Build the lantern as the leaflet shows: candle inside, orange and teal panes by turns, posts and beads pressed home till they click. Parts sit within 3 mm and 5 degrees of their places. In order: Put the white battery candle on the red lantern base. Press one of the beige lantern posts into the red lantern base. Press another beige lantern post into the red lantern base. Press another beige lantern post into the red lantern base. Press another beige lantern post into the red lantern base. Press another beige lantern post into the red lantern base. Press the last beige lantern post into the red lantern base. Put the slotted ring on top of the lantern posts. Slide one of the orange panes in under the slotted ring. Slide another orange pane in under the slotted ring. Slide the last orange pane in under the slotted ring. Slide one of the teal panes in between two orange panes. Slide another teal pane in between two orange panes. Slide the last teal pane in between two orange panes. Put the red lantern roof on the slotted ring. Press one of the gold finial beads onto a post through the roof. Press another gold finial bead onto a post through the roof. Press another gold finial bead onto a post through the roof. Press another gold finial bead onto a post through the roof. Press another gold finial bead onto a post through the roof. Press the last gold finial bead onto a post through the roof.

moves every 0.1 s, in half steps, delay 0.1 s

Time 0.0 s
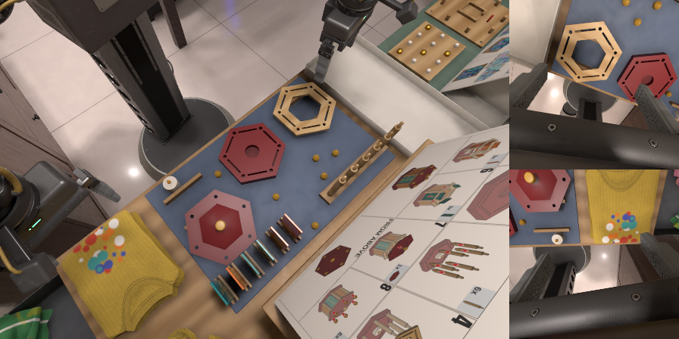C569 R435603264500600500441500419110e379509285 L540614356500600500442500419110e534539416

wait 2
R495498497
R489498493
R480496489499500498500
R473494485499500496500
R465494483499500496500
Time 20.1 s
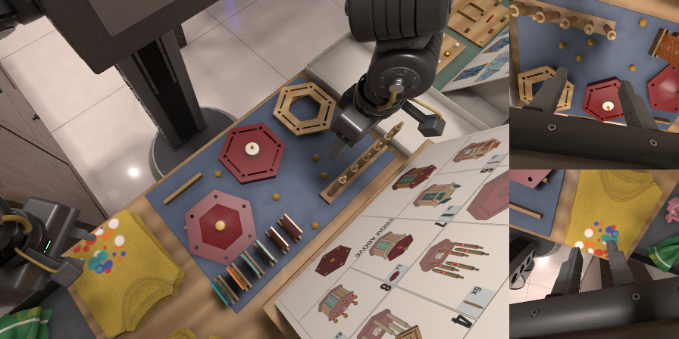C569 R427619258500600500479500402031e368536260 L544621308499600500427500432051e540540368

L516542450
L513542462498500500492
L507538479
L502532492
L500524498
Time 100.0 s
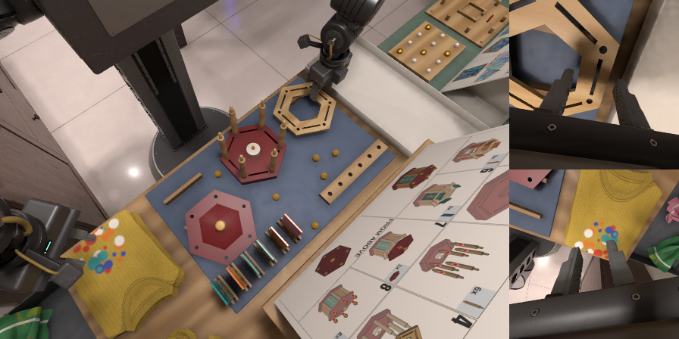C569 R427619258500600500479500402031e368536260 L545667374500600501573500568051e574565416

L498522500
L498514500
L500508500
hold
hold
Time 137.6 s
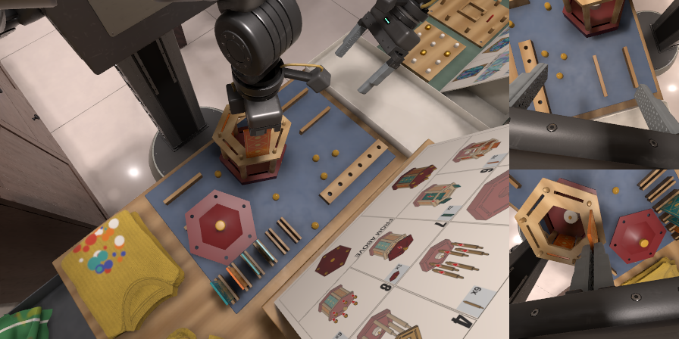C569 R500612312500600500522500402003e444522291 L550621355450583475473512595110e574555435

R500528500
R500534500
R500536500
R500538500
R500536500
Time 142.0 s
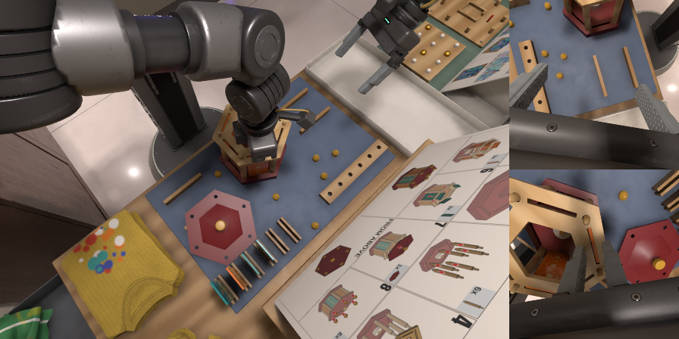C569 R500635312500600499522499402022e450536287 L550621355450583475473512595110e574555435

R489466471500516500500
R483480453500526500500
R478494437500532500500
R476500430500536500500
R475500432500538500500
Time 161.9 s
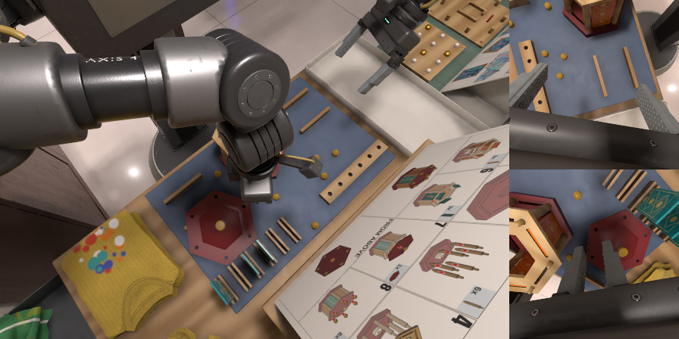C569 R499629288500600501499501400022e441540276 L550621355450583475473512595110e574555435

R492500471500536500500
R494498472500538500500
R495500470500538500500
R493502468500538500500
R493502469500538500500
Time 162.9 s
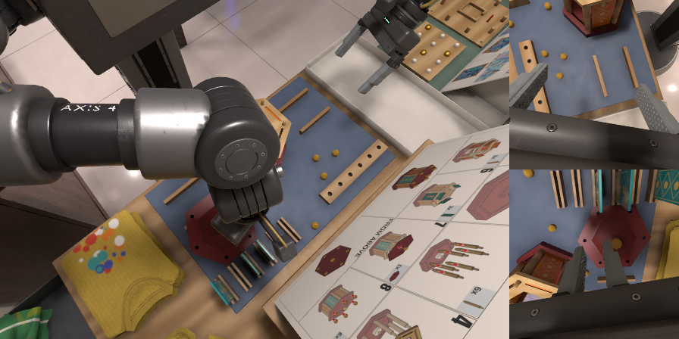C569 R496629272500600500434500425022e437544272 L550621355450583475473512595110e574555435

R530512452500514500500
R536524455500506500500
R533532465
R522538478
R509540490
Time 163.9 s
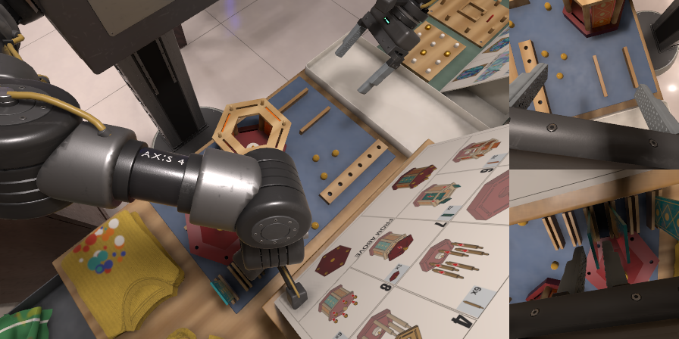C569 R504643260500600500427500432022e447556275 L550621355450583475473512595110e574555435

hold
hold
hold
R500500500500500500478
hold
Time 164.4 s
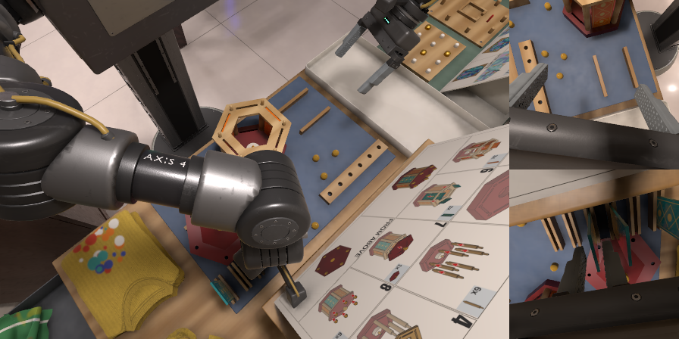C569 R504644261500600500427500432022e447557275 L550621355450583475473512595110e574555435

hold
hold
hold
hold
hold
hold
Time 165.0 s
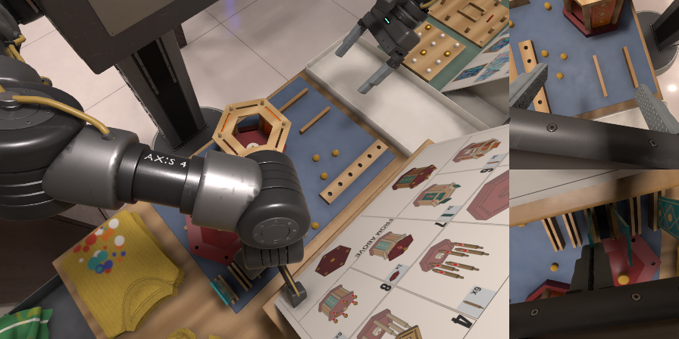C569 R504644261500600500427500432003e447557275 L550621355450583475473512595110e574555435

R498492500
R498482500
R498466500e499472506
R498454501
R496438501
R493426502
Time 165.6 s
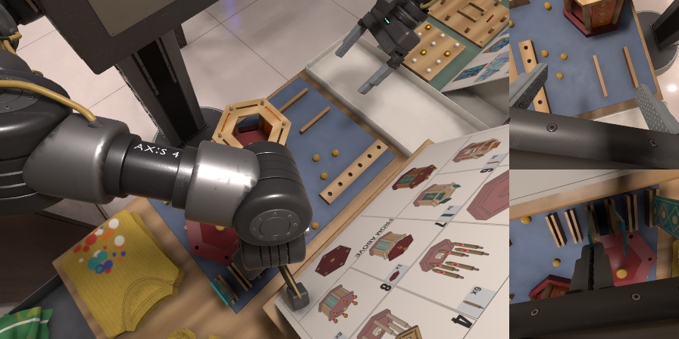C569 R504636261500600500427500432003e445550276 L550621355450583475473512595110e574555435

R491420510500494500500e487442513
R485416519500490500500e480428516
R478418523500488502500
R474422524500488500500
R475428529502488500500e468434515
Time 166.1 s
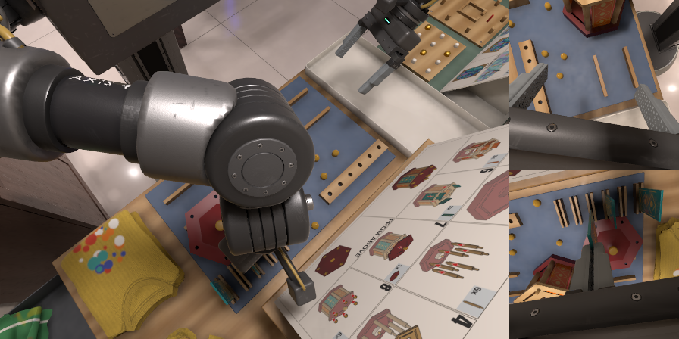C569 R500614265500600500432500427003e439533279 L550621355450583475473512595110e574555435

R475434535502486500500
R481450553500480502500
R487470569500476502500e482464514
R493484581502472500500
R496494585502470500500
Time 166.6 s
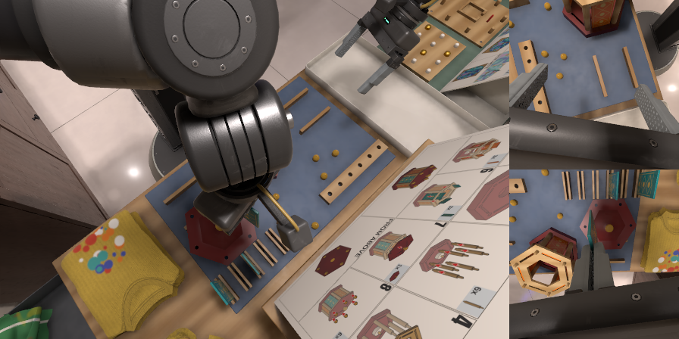C569 R495601278500600499446499416003e433520283 L550621355450583475473512595110e574555435

R497500588502470500500
R499502590502468500500
R499502590500468500500e509486523
R497500590500470500500
R497498590502470500500
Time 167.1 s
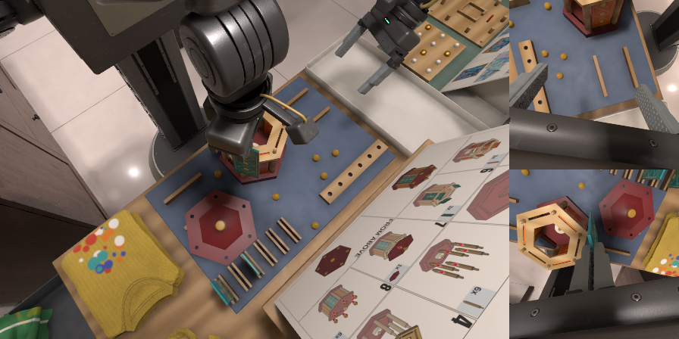C569 R494601302500600499472499404003e435517288 L550621355450583475473512595110e574555435

R496498585502470500500
R496500585502470500500
R495500587500470500500
R497498590500470500500
R498498586502470500500
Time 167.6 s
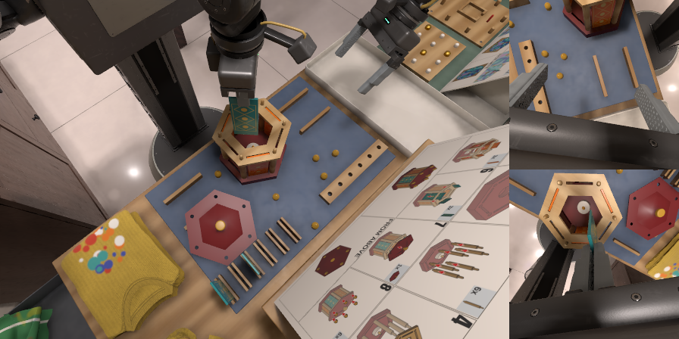C569 R493601325500600500500500400003e442515296 L550621355450583475473512595110e574555435

R498498576502474500500
R497502565500476500500
R497510547500484500500
R497520530502490500500
R499526514
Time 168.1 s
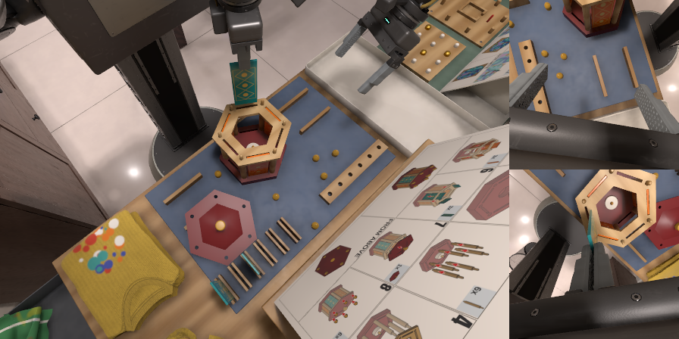C569 R493602343500600500520500402003e447515303 L550621355450583475473512595110e574555435

R500528502
R500522498
R500514498
hold
hold
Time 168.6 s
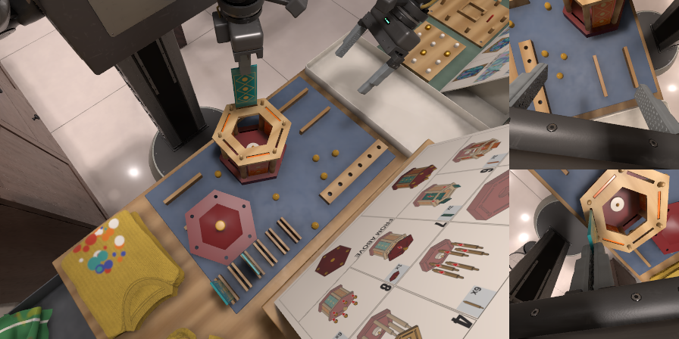C569 R493608343499600501521501402003e450519302 L550621355450583475473512595110e574555435

hold
R498500501498500500500
R500502502
R500504502499498498500
R500504502
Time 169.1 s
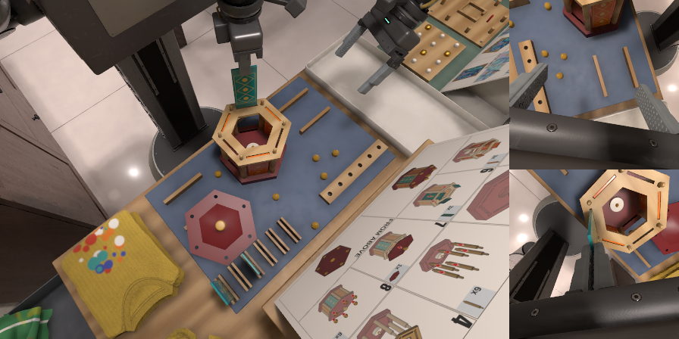C569 R493608344500600499522499402003e450518303 L550621355450583475473512595110e574555435

hold
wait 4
R498502500
R498504500
R498504500
R498504501
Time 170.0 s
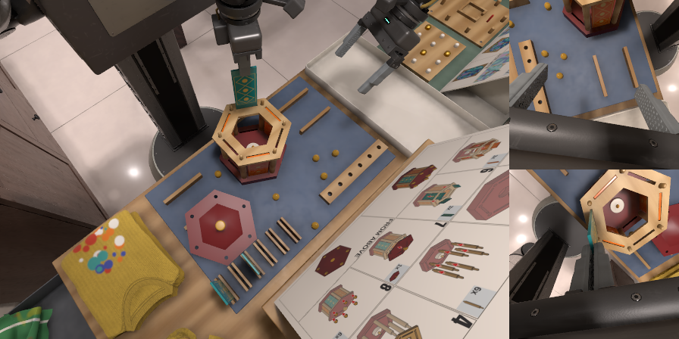C569 R493609344501600499522499403003e450519303 L550621355450583475473512595110e574555435

R500504502
R500504500
hold
hold
hold
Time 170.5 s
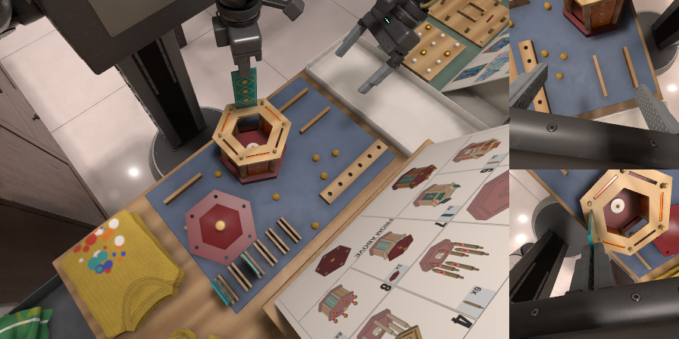C569 R493610344500600499522499403003e451520302 L550621355450583475473512595110e574555435

R500504500
R500508502
R500514500
R500520500
R500528500
R500532500
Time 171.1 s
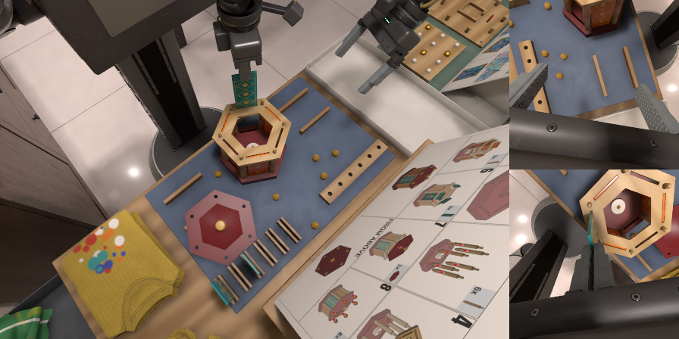C569 R493614344500600499522499403003e453523302 L550621355450583475473512595110e574555435

R500536500
R500538500
R500538500e516520504
R500536498
R500534500500500500500
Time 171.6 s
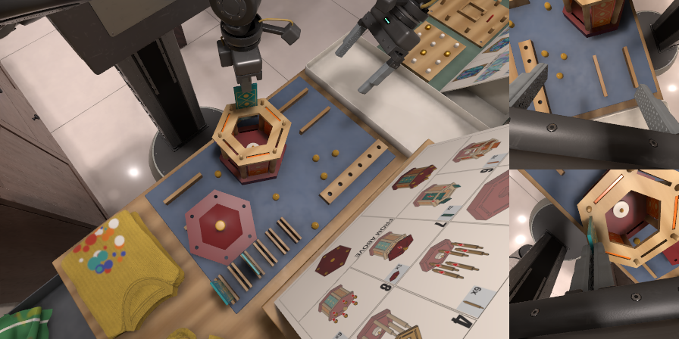C569 R493624344500600499522499403003e457529301 L550621355450583475473512595110e574555435

R500534500
R498534500
R499534498
R498528500
R500524500
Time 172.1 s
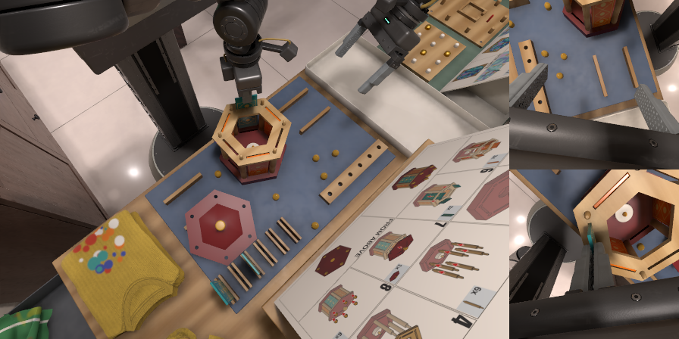C569 R493633344500600499522499403003e460535301 L550621355450583475473512595110e574555435

R500520500
R500516500500502502500
R500510502
R500506502500500500500
R500502500
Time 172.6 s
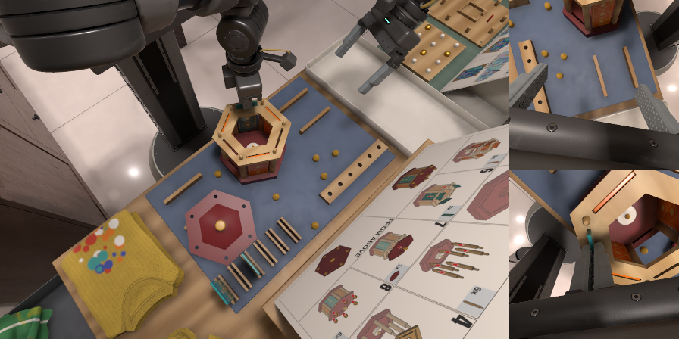C569 R493638344499600499522499402003e462538301 L550621355450583475473512595110e574555435

hold
hold
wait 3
R500500500
R500502500
R500506500
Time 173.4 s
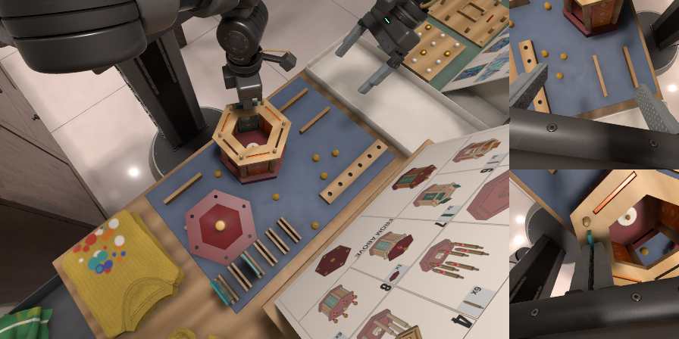C569 R493638344500600499522499402003e462539301 L550621355450583475473512595110e574555435

R500506500
R500504500
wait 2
R498500500
hold
R500500500500500500519
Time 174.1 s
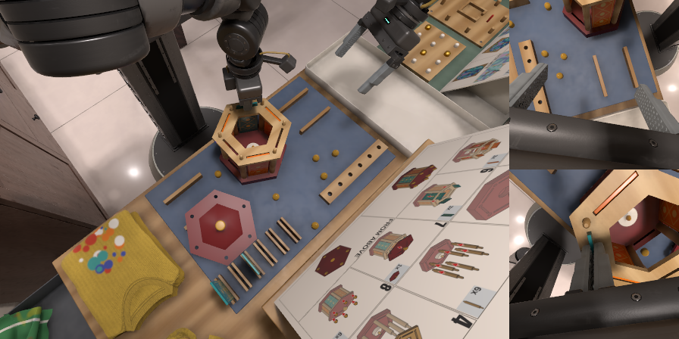C569 R493639344500600499522499402003e462539301 L550621355450583475473512595110e574555435

hold
hold
hold
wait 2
R498494500
R498484500
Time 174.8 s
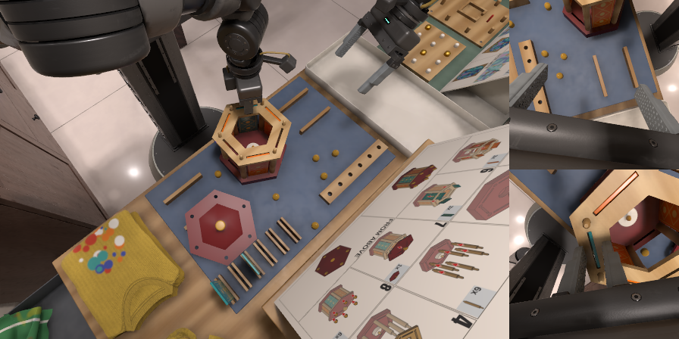C569 R493639344500600499522499402022e462539301 L550621355450583475473512595110e574555435

R499470498
R499460496e483466502
R498458481500506500500
R494466464500514500500
R494480439500524500500
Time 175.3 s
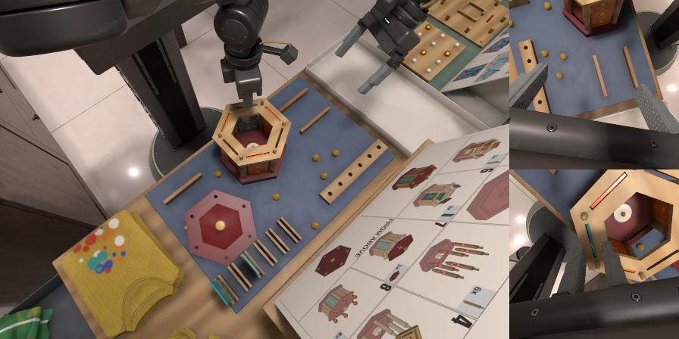C569 R493630341500600499519499402022e457532298 L550621355450583475473512595110e574555435

R495492419500530500500
R497500411502532500500
R496502413502532500500
R496500415500532500500
R494498414500532500500e460500460
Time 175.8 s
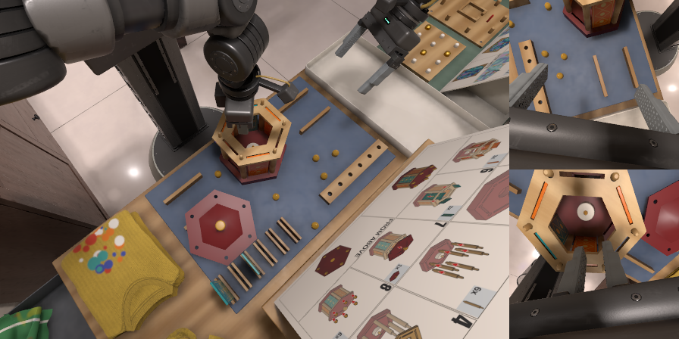C569 R492629320499600500491500400022e446534284 L550621355450583475473512595110e574555435

R494498414500532500500
R494500412500534500500
R495500410498534500500
R497498411498532500500
R496500413500532500500
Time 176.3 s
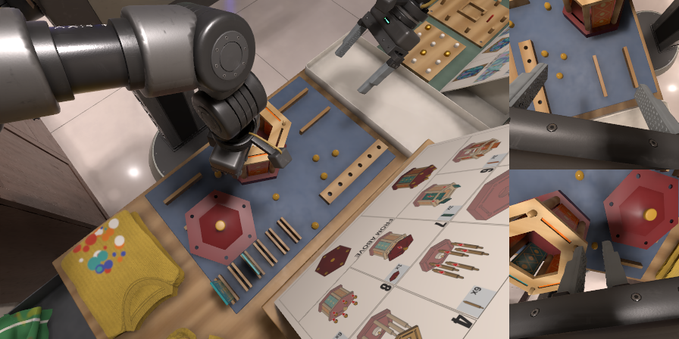C569 R490629299500600501464500407022e438535277 L550621355450583475473512595110e574555435

R496502415500532500500
R492502412498532500500e476508482
R493502410498532500500
R496500413498532500500
R501502418500530500500
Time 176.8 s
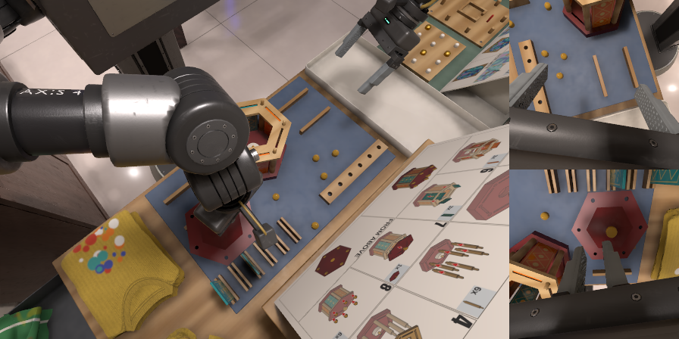C569 R489629273500600501436500423022e431539270 L550621355450583475473512595110e574555435

R518508426500520500500
R532516436
R534526453498502500500
R528534470
R516538485
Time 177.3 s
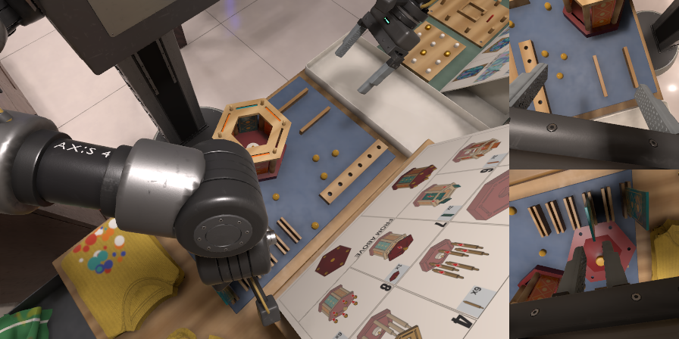C569 R495633256500600501426500432022e438546272 L550621355450583475473512595110e574555435

R506540493
R500536498
R500530500
R502522500
R502514500
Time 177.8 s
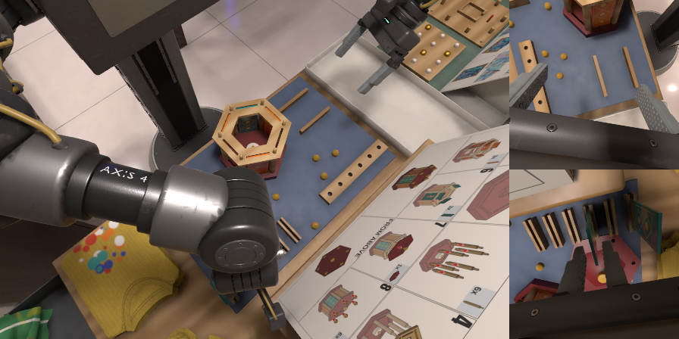C569 R496643254500600500427500432022e440553271 L550621355450583475473512595110e574555435

hold
hold
hold
R500500502500500500478
hold
R498500500
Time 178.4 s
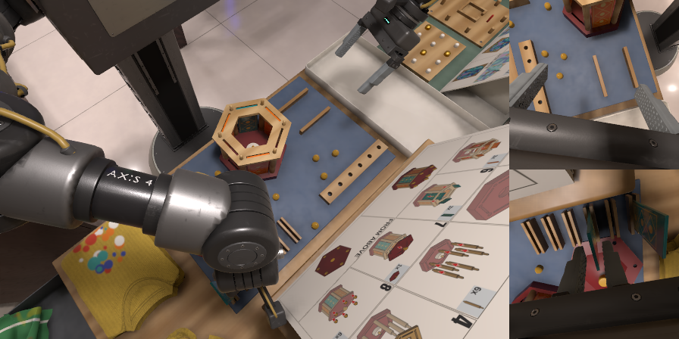C569 R496644254500600500427500432016e440553271 L550621355450583475473512595110e574555435

hold
hold
hold
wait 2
R500490500
R500480500
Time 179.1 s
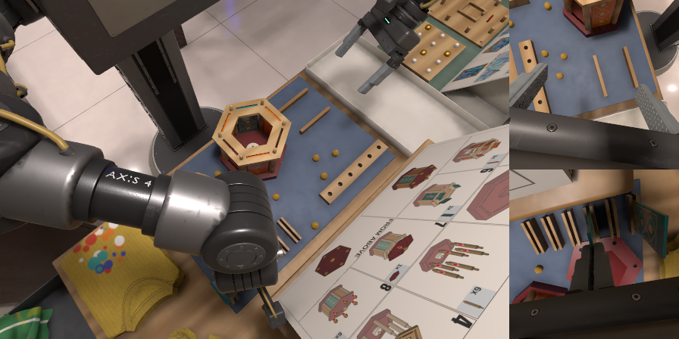C569 R496643254500600501427500432003e440553271 L550621355450583475473512595110e574555435

R502466500
R501452502
R500434502
R497422505500498500500
R488416514500492500500
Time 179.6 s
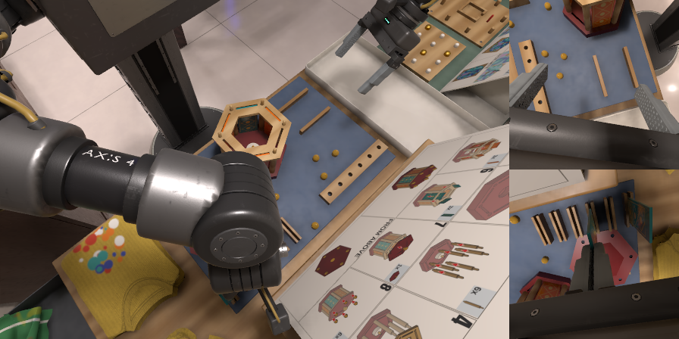C569 R496629254500600500427500432003e439544273 L550621355450583475473512595110e574555435

R481416520500486500500
R475416525500482500500
R473418528501482502500e469426519
R476426531501482502500
R483436535500478500500
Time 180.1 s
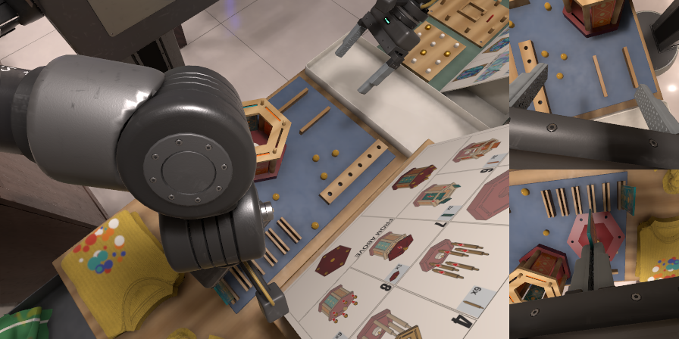C569 R491607261500600500438500421003e431527276 L550621355450583475473512595110e574555435

R493458537500472500500
R503478538500466500500e499474522
R511494540502462500500
R514498543500462500500
R516498543500462500500
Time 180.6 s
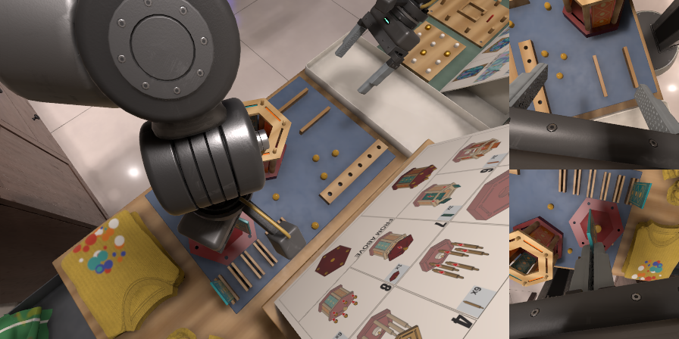C569 R492601272500600500466500406003e430521281 L550621355450583475473512595110e574555435

R517498541500462500500
R519500542500462500500
R519500542500462500500
R517500541500462500500
R516498543500462500500
